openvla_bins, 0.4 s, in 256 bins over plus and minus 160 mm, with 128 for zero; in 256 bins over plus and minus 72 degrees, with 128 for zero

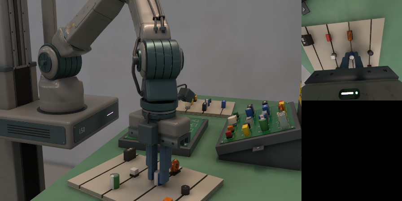R 15 144 650, 0 97 25, 81 15 -57, 16. Camera 327, 1 -97 -24

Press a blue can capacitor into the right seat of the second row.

129 112 126 128 128 128 0
